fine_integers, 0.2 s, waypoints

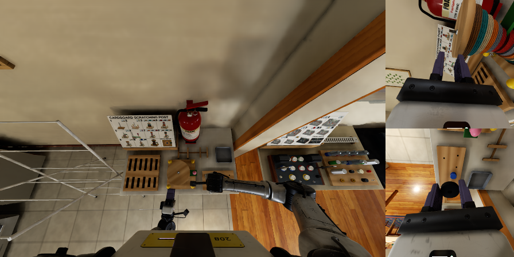R 196 -100 271, -1 0 -100, 97 24 -1, 37. L 146 124 250, 100 -9 0, 0 -1 -100, 24. Base. Head 0 69. Camera 216 0 1074, 36 0 -93, 0 -100 0
19573,-10016,27075,-19338,-24704,55,3716,14618,12400,25035,-11705,12702,-12796,2436,0,0,0,13,12014

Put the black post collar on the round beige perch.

20369,-6816,28576,-21114,-23201,50,3257,14607,12410,25049,-11704,12708,-12798,2436,1,1,1,16,12014
